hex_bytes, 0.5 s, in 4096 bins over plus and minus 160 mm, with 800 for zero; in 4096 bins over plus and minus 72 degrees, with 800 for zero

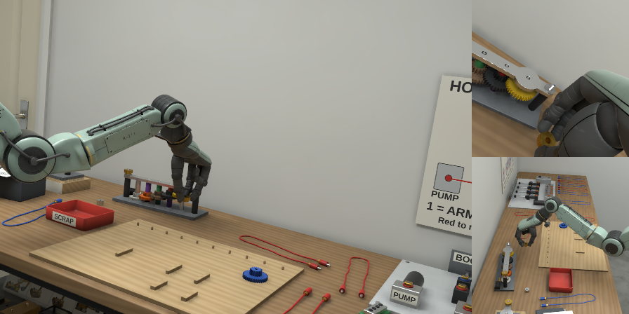R -95 353 1396, 1 100 1, 56 -1 83, 17, tips 20 38 149, 31 73 150, 8 75 150, -14 51 68. Base. Camera 439, 2 17 99, 99 -12 0

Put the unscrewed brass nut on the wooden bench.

7D4760ADE80480392CFAA800800800800800800800800800800800800800800800
